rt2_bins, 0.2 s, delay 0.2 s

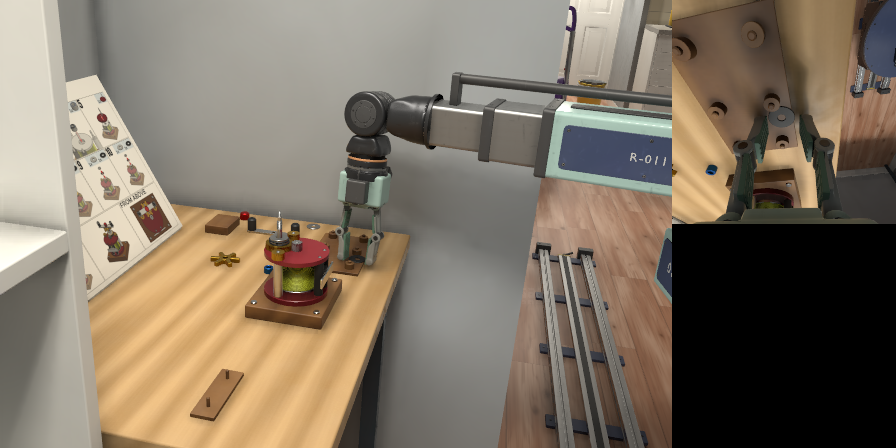R 606 -166 21, 4 13 -99, -97 26 0, 36. Base. Camera 557 847 466, 8 -93 -36, -99 -10 4

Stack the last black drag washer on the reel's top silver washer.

0 128 128 128 128 127 128 191 128 128 128
